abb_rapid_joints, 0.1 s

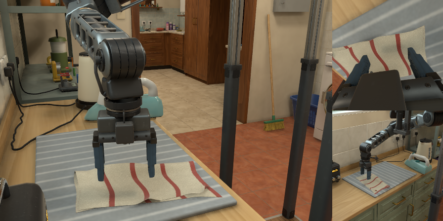R joints 17 70 -111 107 64 -77 20, 670 273 70, 0 0 -100, 97 -23 0, 88. Torso joints 483. Camera 794 807 370, -35 -89 -30, -93 37 0
MoveAbsJ [17.0,69.7,-110.9,106.9,63.7,-77.4,19.8], vmax, fine, tool0;
g_MoveTo 88.1;
Set_torso [483.3];

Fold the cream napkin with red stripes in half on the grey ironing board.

MoveAbsJ [16.8,68.1,-110.6,109.6,61.9,-79.6,31.6], vmax, fine, tool0;
g_MoveTo 78.6;
